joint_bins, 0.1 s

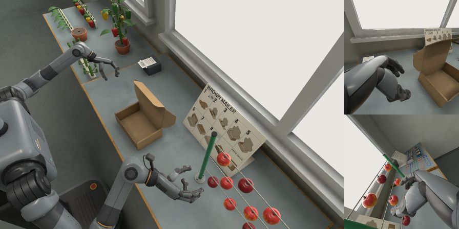R joints 3 41 4 129 -12 -86 138, 547 -463 1136, 95 -9 -31, -14 -98 -14, 69, tips 19 6 124, 28 92 125, 6 92 124, -12 33 95. L joints 6 54 13 109 85 -72 22, 551 339 1000, -5 -62 -79, -100 8 0, 49, tips 17 -14 123, 27 -79 125, 6 -80 125, -16 -80 121. Torso joints 647. Base. Camera 321 -650 1895, 34 50 -80, 84 -54 2

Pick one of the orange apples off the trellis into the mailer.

140 130 124 117 132 130 127 184 128 128 128 128 128 128 128 128 128 128 128 128 128 128 128 128 128 128 128 132 128 128 128 128 128 128 128 128 128 128 128 128 127 128 128 128
